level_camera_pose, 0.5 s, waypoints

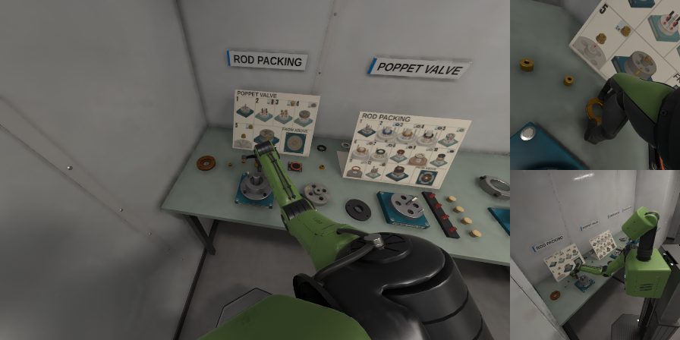R 18 645 602, 0 100 0, -4 0 100, 27, tips 16 18 107, 16 77 107, 7 43 68, -10 41 60. Base. Head -26 49. Camera 641, 0 75 66, 100 0 0
R505661401500600500496500600027t500500500i500500500m500500500r500500500 B500500500 E500500

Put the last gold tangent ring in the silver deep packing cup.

R503645400500600500497500600012t501518495i503480493m500501495r500501496
